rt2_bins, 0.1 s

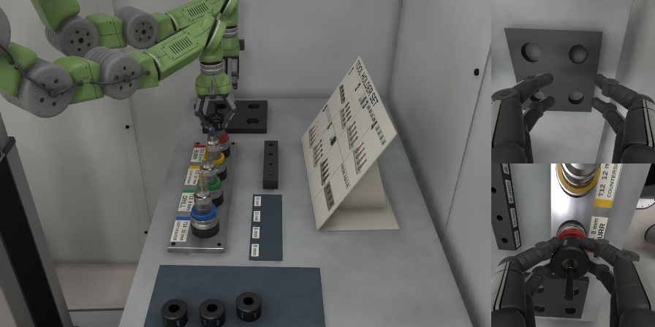R 446 245 122, 0 0 -100, -100 -6 0, 21, tips 19 -22 145, 18 15 145, -18 22 146, -18 -29 146. L 483 522 119, -1 0 -100, 5 100 0, 51, tips 18 34 147, 18 -34 147, -18 -34 147, -18 34 146. Base. Camera 532 -1004 812, 0 83 -55, 100 -1 -3

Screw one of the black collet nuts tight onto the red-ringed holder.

0 128 128 129 128 129 88 242 128 128 128 128 128 128 128 128 129 128 128 128 128 128 128 128 128 128 151 128 128 128 128 128 128 128 128 128 128 128 128 128 128 128
